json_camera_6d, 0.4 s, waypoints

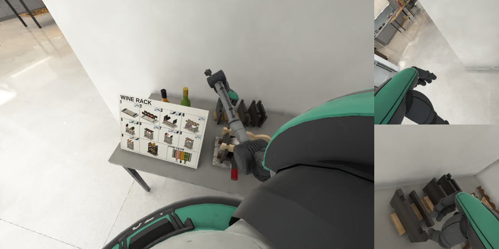R 208 -105 739, -2 64 77, 92 -29 27, 20, tips 15 29 125, 24 64 125, 6 65 125, -10 40 66, -22 39 60. L -532 -91 180, -1 62 78, 45 70 -55, 96, tips 15 12 123, 21 -106 124, 4 -106 125, -13 -107 122, -28 -104 102. Base. Head -27 50. Camera 657, 1 -62 -78
{"right": {"position": [0.208, -0.105, 0.739], "rotation": [-0.394, -0.713, 0.580, 0.919, -0.292, 0.265], "gripper": 0.020, "thumb": [0.015, 0.029, 0.125], "index": [0.024, 0.064, 0.125], "middle": [0.006, 0.065, 0.125], "ring": [-0.010, 0.040, 0.066], "little": [-0.022, 0.039, 0.060]}, "left": {"position": [-0.532, -0.091, 0.180], "rotation": [0.892, -0.347, 0.290, 0.452, 0.700, -0.553], "gripper": 0.096, "thumb": [0.015, 0.012, 0.123], "index": [0.021, -0.106, 0.124], "middle": [0.004, -0.106, 0.125], "ring": [-0.013, -0.107, 0.122], "little": [-0.028, -0.104, 0.102]}, "base": [0.000, 0.000, 0.000], "head": [-0.470, 0.873]}

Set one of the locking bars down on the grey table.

{"right": {"position": [0.261, -0.102, 0.793], "rotation": [-0.053, -0.769, 0.637, 0.998, -0.026, 0.051], "gripper": 0.020, "thumb": [0.015, 0.029, 0.124], "index": [0.024, 0.065, 0.125], "middle": [0.006, 0.064, 0.126], "ring": [-0.010, 0.040, 0.066], "little": [-0.021, 0.039, 0.060]}, "left": {"position": [-0.530, -0.091, 0.179], "rotation": [0.892, -0.346, 0.290, 0.452, 0.700, -0.553], "gripper": 0.096, "thumb": [0.015, 0.012, 0.123], "index": [0.021, -0.106, 0.124], "middle": [0.004, -0.106, 0.125], "ring": [-0.013, -0.107, 0.122], "little": [-0.028, -0.104, 0.102]}, "base": [0.000, 0.000, 0.000], "head": [-0.468, 0.872]}
